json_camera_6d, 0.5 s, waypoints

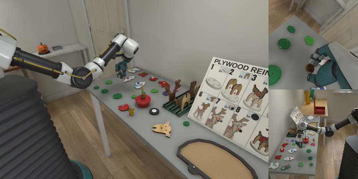R -77 -85 998, 8 87 49, -60 -35 72, 21, tips 15 28 124, 24 65 126, 6 65 125, -10 40 63, -21 39 57. Base. Camera 1297, -8 -87 -50
{"arm": {"position": [-0.077, -0.085, 0.998], "rotation": [-0.795, 0.349, -0.497, -0.602, -0.349, 0.718], "gripper": 0.021, "thumb": [0.015, 0.028, 0.124], "index": [0.024, 0.065, 0.126], "middle": [0.006, 0.065, 0.125], "ring": [-0.010, 0.040, 0.063], "little": [-0.021, 0.039, 0.057]}, "base": [0.000, 0.000, 0.000]}

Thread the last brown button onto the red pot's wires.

{"arm": {"position": [-0.038, -0.095, 0.901], "rotation": [-0.963, 0.181, -0.200, -0.263, -0.469, 0.843], "gripper": 0.018, "thumb": [0.015, 0.031, 0.124], "index": [0.024, 0.064, 0.125], "middle": [0.006, 0.064, 0.125], "ring": [-0.010, 0.041, 0.063], "little": [-0.021, 0.039, 0.057]}, "base": [0.000, 0.000, 0.000]}
